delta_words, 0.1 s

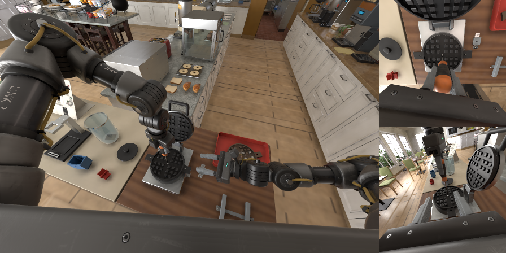R 49 513 215, -91 28 30, 31 0 95, 54. L -119 511 280, -2 100 0, 84 2 -54, 29. Base. Camera 1611, 0 78 63, 100 0 0

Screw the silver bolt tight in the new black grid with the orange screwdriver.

R right 0 tipaway 0 L up 1 away 2 ccw 32 close 29 B500500500
